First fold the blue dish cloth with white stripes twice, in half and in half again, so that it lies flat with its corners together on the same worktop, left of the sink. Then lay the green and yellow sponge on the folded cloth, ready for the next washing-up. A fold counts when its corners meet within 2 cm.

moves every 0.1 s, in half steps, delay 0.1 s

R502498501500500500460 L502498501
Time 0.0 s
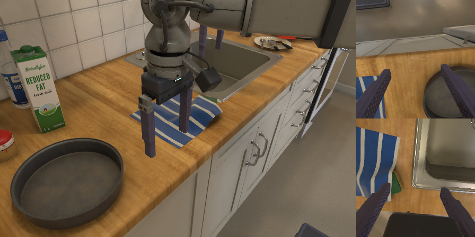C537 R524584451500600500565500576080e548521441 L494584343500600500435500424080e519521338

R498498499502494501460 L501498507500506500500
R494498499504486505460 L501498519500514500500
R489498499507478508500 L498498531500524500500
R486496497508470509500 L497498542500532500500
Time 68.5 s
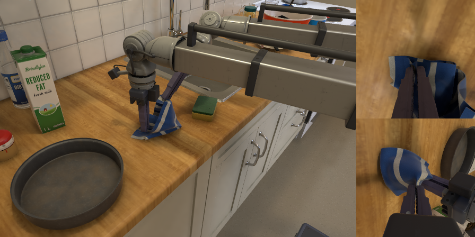C537 R490603410449570450454428447002e546559433 L476622399500600500528500596002e499559387

L501498498
L500498500
L498498499
L498498499
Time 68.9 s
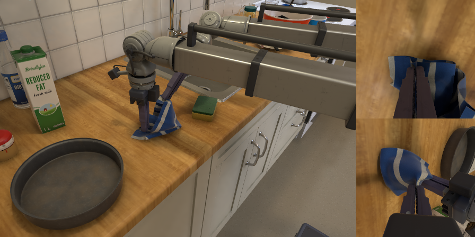C537 R490603410449570450454428447002e546559433 L476622399500600501528499596002e498559387

L498498499
hold
hold
L498498499505500507500
R502498501501502503500 L498496499512498516500
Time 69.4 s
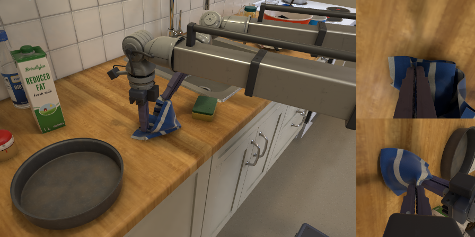C537 R490603410449570450454428447002e546559433 L476622399501600501528499596002e498559387

R501496503501506503500 L497492498518496524500
R501496503501510503500 L495488497523494529500
R497496505501512503500 L494480499526492531500
R499494506500516504500 L494474499529490530500
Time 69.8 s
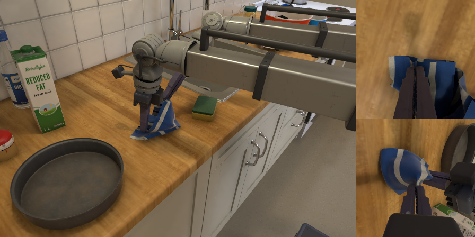C537 R489603410446569453453428449002e548559431 L475621399484598513526491596002e509559378

R498490508500518504500 L492468498530488528500
R498490508499520506500 L489464499531488527500
R494488510499524506500 L487460499530486524500
R495486513498528508500 L486458501532484520500
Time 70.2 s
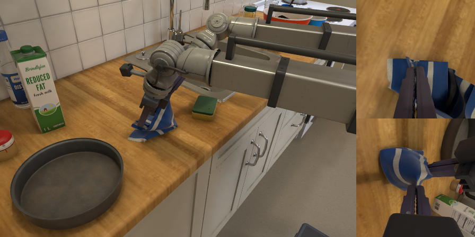C537 R489602411439568459449427455002e551559429 L473616398467590528522478595002e517559370

R492484514498532508500 L483458502532480516500
R489482515497536510500 L479458500532478513500
R488480516497538510500 L477458501532478509500
R488478516496538511500 L477458501533478507500
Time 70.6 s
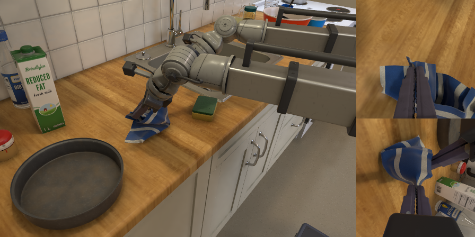C537 R487599414428564472445423467002e556559424 L469608398452578541513460591002e523559363

R487474518495538513500 L477458501534478505500
R487472518494538515500 L476458502535478504500
R485472519494538515500 L475458504533480503500
R484470521494538515500 L474456506533482503500
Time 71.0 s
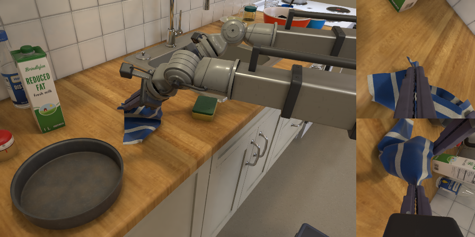C537 R484595418418557490445418485002e559559417 L464600398442565549502441581002e524559359

R483470522496538516500 L474456506533484503500
R485470522498538515500 L472456505534484501500
R485470522498538515500 L472458505532484500500
R485468522500538516500 L472458505532486500500
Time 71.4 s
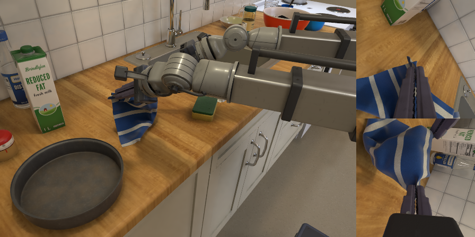C537 R480589422413547514452412502002e559559408 L458591399435551556493422562002e522559356

R484464525502538517500 L472458509532488500500
R480462528503538520500 L471456511532488500500
R478458531504538521500 L473452512534490501500
R475456532506536522500 L473448512536490502500
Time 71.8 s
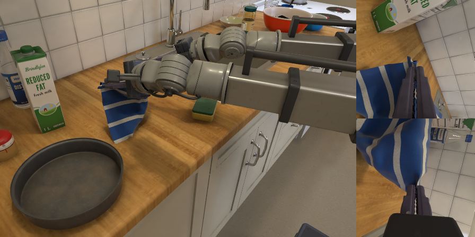C537 R477583426414539533463408511002e555559402 L453585401431540559488412546002e520559356

R477454533509536521500 L470446513536492502500
R476452530510534519500 L471448516534494501500
R481454526511530518500 L473452515529496502500
R485460522508524514500 L480460512521496503500
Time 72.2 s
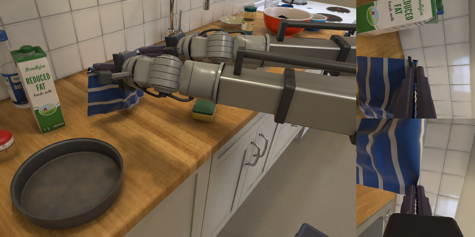C537 R471575432420525555479403514002e546559396 L446575403427525563486403522002e516559356

R493474512506514510500 L490474506512498502500
R499486506
hold
hold
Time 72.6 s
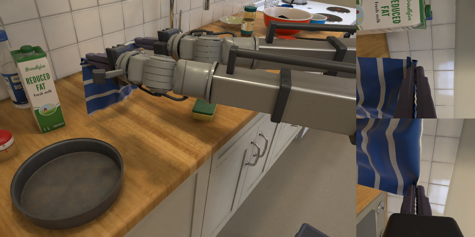C537 R469570435426517565487402511002e541559393 L443570405425517564488401512002e514559357

hold
hold
hold
R503498502 L503496502
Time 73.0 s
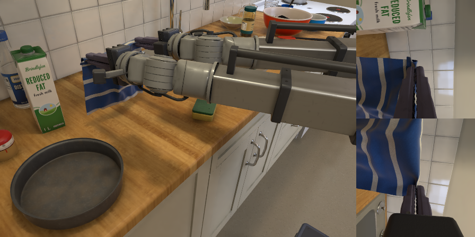C537 R469570435426517565487401511002e541559393 L443570405425517564488401512002e514559357

hold
hold
R502496501500500500500
L502496501
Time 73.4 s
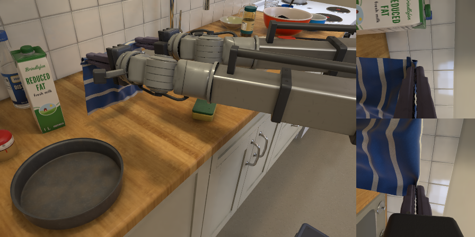C537 R469571435426517564487402512002e541559393 L443570405425517564488401512002e514559357

hold
hold
hold
hold
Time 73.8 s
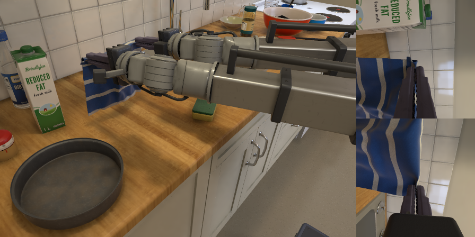C537 R469570435426517565487401511002e541559393 L443570405425517564488401512002e514559357

hold
hold
hold
hold
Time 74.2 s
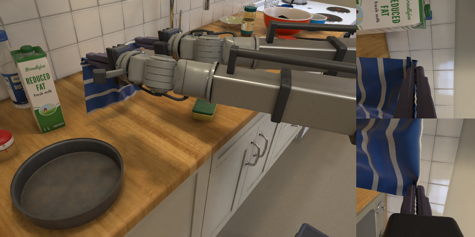C537 R469570435426517565487401511002e541559393 L443570405425517564488401512002e514559357

hold
hold
hold
hold
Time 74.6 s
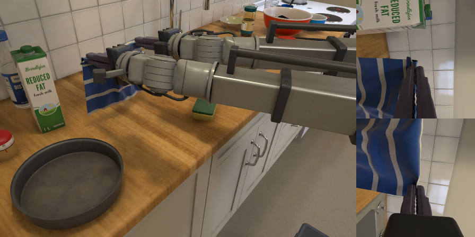C537 R469570435426517565487401511002e541559393 L443570405425517564488401512002e514559357

hold
hold
hold
R504508500496500495500 L504508497497500494500
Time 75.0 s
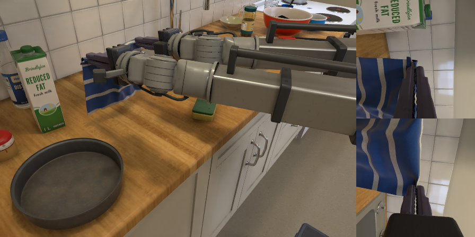C537 R469570435426517565487401511002e541559393 L443570405425517564488401512002e514559357

R509518496493500492500 L507520492494498490500
R520522488492500491500 L517524482492498489500
R529520477492500493500 L526522474493500492500
R536516472494500494500 L534518469495500493500
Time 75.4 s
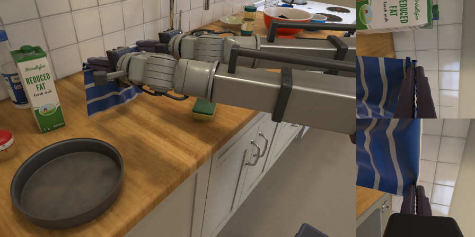C537 R471574434426523564483403515002e542559393 L445574403426523563482403515002e515559356

R538514469496500495500 L534514469496500495500
R538516469494500494500 L536516470494500494500
R536520470493500492500 L534518469493500492500
R535522471492500491500 L532522468492500491500
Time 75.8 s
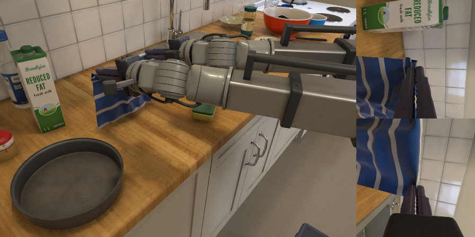C537 R479578427428529563478404519002e550559387 L452578396427529562478404519002e522559350

R534526473490500490500 L530526471490500490500
R533532475489500487500 L531532474489500487500
R531536478487500486500 L529536477487500486500
R530538480487500486500 L529538477487500486500
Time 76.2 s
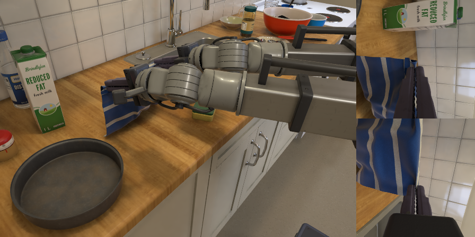C537 R484582422430537561472407524002e553559384 L457583391430538560471407524002e525559347

R528540479486500485500 L526540478487500483500
R529542477487500483500 L527542476487500483500
R527542476485500482500 L527542476485500482500
R527542476485500482500 L529542477485500482500
